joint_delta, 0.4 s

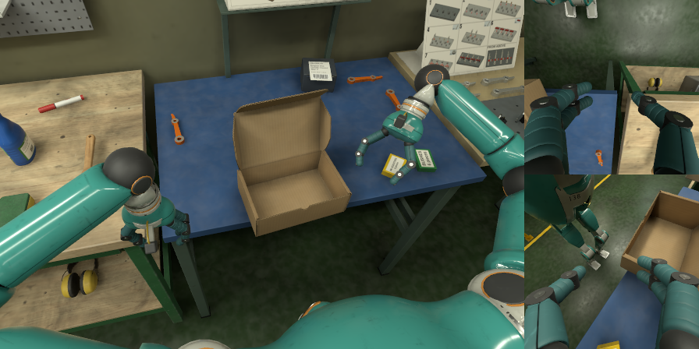R joints 83 71 -35 86 130 -108 10, 453 -226 999, -43 55 -71, 79 61 0, 73, tips 0 -46 145, 12 44 146, -12 45 147. L joints 96 99 -48 130 110 -96 -32, 381 293 993, 6 1 -100, 2 100 1, 56, tips 0 37 145, 12 -36 146, -12 -35 146. Torso joints 399. Base. Camera 24 181 1608, 60 -17 -78, -23 -97 3

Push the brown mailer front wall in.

R528494487713388542442500t500500500i500500500m500500500 L501500500500500499500499t500500500i500500500m500499501 B500500500
